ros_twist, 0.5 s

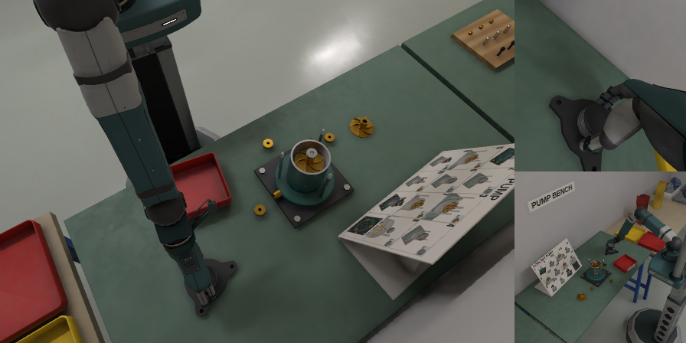R 673 -81 32, 0 0 -100, 99 -15 0, 70, tips 15 4 125, 24 89 126, 6 89 125. Base. Camera 841 -34 837, -39 22 -89, 48 88 0

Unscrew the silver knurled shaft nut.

twist: {linear: {x: -0.025, y: 0.069, z: 0.122}, angular: {x: 0.28, y: 0.07, z: -0.28}}
gripper: {position: 0.069}
thumb: {thumb_x: 0.000, thumb_y: 0.000, thumb_z: 0.000}
index: {index_x: 0.000, index_y: 0.000, index_z: 0.000}
middle: {middle_x: 0.000, middle_y: 0.000, middle_z: 0.000}
cmd_vel: {linear: {x: 0.000, y: 0.000}, angular: {z: 0.000}}
